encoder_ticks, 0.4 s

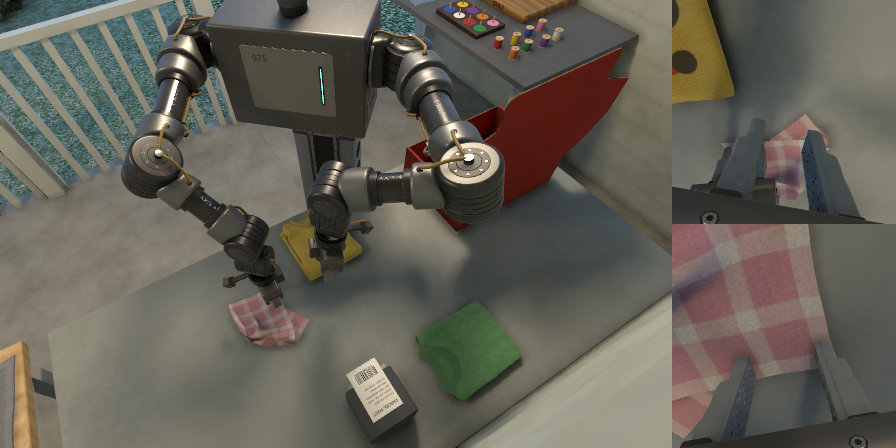R joints 87 -7 -129 81 -51 4 -131, 476 -1 797, -3 2 -100, -75 -66 1, 45. L joints 96 27 -107 123 -70 -8 116, 445 153 951, 8 -10 -99, 92 38 4, 30. Torso joints 780. Base. Camera 866 322 1777, -55 -18 -82, -25 97 -5
3035,1966,584,2966,1473,2096,554,45,3145,2357,833,3442,1251,1959,3368,30,780,0,0,2048

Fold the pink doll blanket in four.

3029,1965,581,2960,1475,2094,552,45,3144,2357,833,3440,1252,1959,3367,30,780,0,0,2048
